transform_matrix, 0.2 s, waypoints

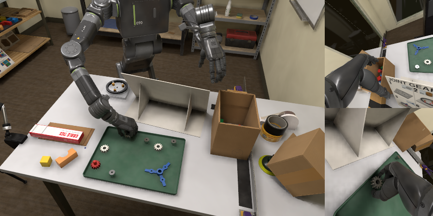R 545 -254 20, -1 1 -100, 24 97 0, 30, tips 15 16 124, 15 78 125, 6 44 74, -10 40 66, -22 39 60. L 622 83 351, 0 0 -100, -100 0 0, 96, tips 15 12 123, 21 -106 124, 4 -106 125, -13 -107 122, -28 -104 102. Base. Camera 1291 -379 871, -69 28 -67, 36 93 2
right matrix: -0.971 0.237 -0.005 0.545 0.237 0.971 0.006 -0.254 0.006 0.005 -1.000 0.020; gripper: 0.030; thumb: 0.015 0.016 0.124; index: 0.015 0.078 0.125; middle: 0.006 0.044 0.074; ring: -0.010 0.040 0.066; little: -0.022 0.039 0.060
left matrix: 0.001 -1.000 -0.002 0.622 -1.000 -0.001 -0.001 0.083 0.001 0.002 -1.000 0.351; gripper: 0.096; thumb: 0.015 0.012 0.123; index: 0.021 -0.106 0.124; middle: 0.004 -0.106 0.125; ring: -0.013 -0.107 0.122; little: -0.028 -0.104 0.102
base: 0.000 0.000 0.000

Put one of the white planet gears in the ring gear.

right matrix: -0.972 0.237 -0.004 0.546 0.237 0.972 0.005 -0.254 0.005 0.004 -1.000 0.019; thumb: 0.015 0.015 0.124; index: 0.015 0.077 0.125; ring: -0.010 0.040 0.065; little: -0.021 0.039 0.059
left matrix: 0.001 -1.000 -0.003 0.621 -1.000 -0.001 -0.001 0.083 0.001 0.003 -1.000 0.351
base: 0.000 0.000 -0.001
